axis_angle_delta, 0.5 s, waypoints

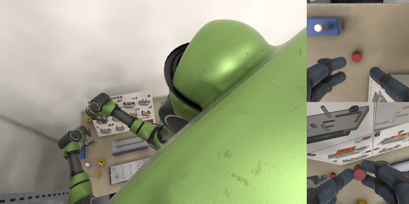R 540 -145 179, 0 0 -100, -82 -58 0, 8, tips 0 -13 145, 12 12 146, -12 11 146. L 568 -12 71, 0 0 -100, 67 -74 0, 32, tips 0 25 146, 12 -24 146, -12 -24 147. Base. Head -55 59. Camera 73 -56 974, 30 -42 -86, -82 -58 0

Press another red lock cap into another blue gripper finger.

right position: 0.0 0.0 0.0; gripper: 0.0; thumb: 0.0 1.2 -0.5; index: 0.0 -1.1 -0.5; middle: 0.0 -1.1 -0.5
left position: -0.1 0.1 -2.0; rotation: 0.46 -0.52 0.72 0.7; gripper: 3.2; thumb: 0.0 0.0 0.0; index: 0.0 0.1 0.0; middle: 0.0 0.0 0.0
base: 0.0 0.0 0.0
